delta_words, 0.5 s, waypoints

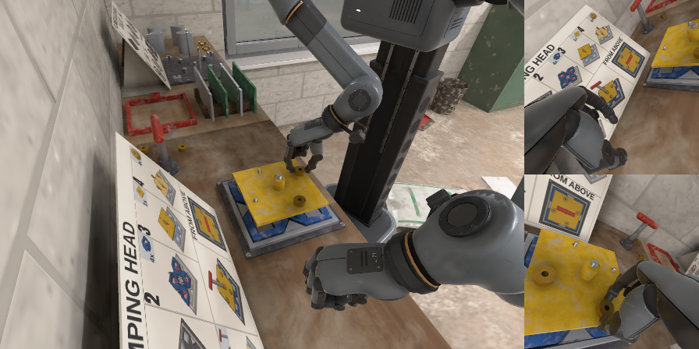R 106 460 551, 0 100 0, -98 0 20, 10, tips 18 29 123, 25 65 125, 6 45 64, -14 43 57. L 114 409 202, 0 100 0, 97 0 -24, 24, tips 17 -19 124, 26 -74 125, 6 -44 75, -13 -41 66. Camera 1324, 2 66 75, 100 -2 0

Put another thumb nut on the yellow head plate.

R left 2 near 2 ccw 44 open 6t500496500i500505500m500500501r500500500 L right 0 open 1t500500500i500500500m500500500r500500500
